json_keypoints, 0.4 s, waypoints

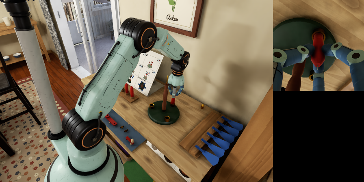R 548 7 110, 0 0 -100, -1 -100 0, 14, tips 0 -15 146, 12 7 146, -13 8 146. Base. Camera -120 -402 735, 52 59 -62, 74 -68 -2
{"arm": {"points": [547.9, 6.8, 229.9, 548.6, 24.2, 110.0, 548.3, -9.8, 109.9], "thumb": [0.0, -15.3, 145.9], "index": [12.2, 7.0, 146.2], "middle": [-13.4, 8.1, 146.1]}, "base": [0.0, 0.0, 0.000]}

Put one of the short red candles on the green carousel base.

{"arm": {"points": [547.8, 6.7, 221.0, 548.6, 17.1, 101.1, 548.4, -2.9, 101.0], "thumb": [0.0, 2.1, 136.8], "index": [-11.1, -5.7, 131.2], "middle": [9.6, -6.8, 129.5]}}
